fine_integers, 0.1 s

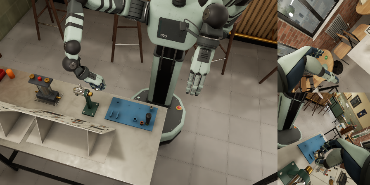R 442 -293 199, 1 0 -100, -20 98 0, 28, tips 13 19 104, 20 60 105, 5 58 105, -8 35 48. L 551 113 552, 0 0 -100, -100 0 0, 81, tips 13 10 103, 18 -89 104, 3 -89 105, -11 -90 102. Base. Camera 1042 43 1126, -56 -12 -82, -27 96 4
44220,-29260,19880,-3220,31162,-35,2761,1261,1853,10444,2009,5975,10532,503,5772,10508,-822,3474,4790,55139,11252,55153,22213,-22213,-45,8060,1260,1029,10332,1775,-8899,10427,337,-8949,10526,-1057,-9013,10209,0,0,0

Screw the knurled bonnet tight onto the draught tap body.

45436,-33558,23586,-7793,30350,2,1260,1435,3554,10037,1888,5116,10357,491,5023,10234,-822,3574,4690,55128,11271,55162,22207,-22207,-55,8060,1260,1029,10332,1775,-8899,10427,337,-8949,10526,-1057,-9013,10209,-22,-8,-1
